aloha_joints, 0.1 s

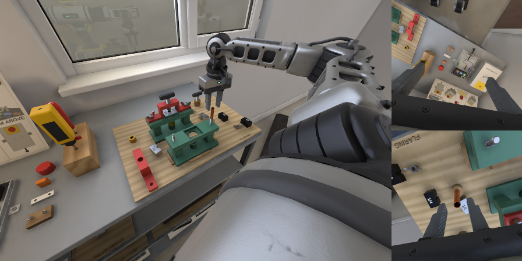R joints 121 87 -119 103 -88 91 -144, 365 -461 111, 0 0 -100, 34 94 0, 36. L joints 159 9 -142 51 -22 115 -156, 405 161 505, 0 0 -100, 0 100 0, 110. Torso joints 390. Base. Head -48 44. Camera 95 -61 427, 49 -53 -69, -74 -67 0
[2.773, 0.164, -2.476, 0.893, -0.389, 2.012, -2.715, 1.00, 2.105, 1.522, -2.075, 1.799, -1.540, 1.596, -2.521, 0.33, 0.390, 0.000, 0.000, 0.000, -0.833, 0.763]

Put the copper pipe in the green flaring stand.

[2.773, 0.164, -2.476, 0.894, -0.389, 2.012, -2.714, 1.00, 2.081, 1.523, -2.085, 1.800, -1.549, 1.562, -2.530, 0.33, 0.390, 0.000, 0.000, 0.000, -0.833, 0.763]
